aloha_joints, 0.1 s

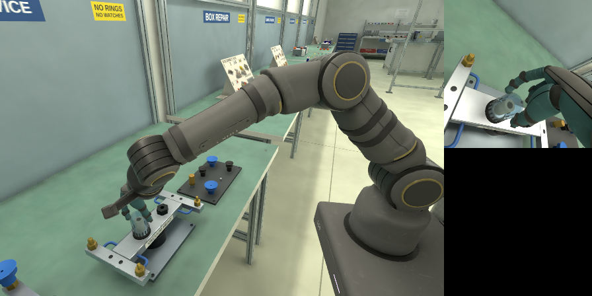R joints -1 38 23 79 123 -57 -92, 604 80 929, 0 0 -100, 75 -66 0, 13, tips -4 21 105, 29 55 105, 6 38 58. Torso joints 510. Base. Camera 374 424 1301, 12 -87 -48, -99 -13 0
[-0.019, 0.671, 0.405, 1.383, 2.144, -1.002, -1.601, 0.16, -0.004, 0.021, 0.105, 0.029, 0.055, 0.105, 0.006, 0.038, 0.058, 0.510, 0.000, 0.000, 0.000]

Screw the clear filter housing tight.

[-0.019, 0.671, 0.405, 1.383, 2.144, -1.002, -1.601, 0.00, 0.006, 0.032, 0.104, 0.022, 0.043, 0.102, 0.006, 0.038, 0.058, 0.510, 0.000, 0.000, 0.000]
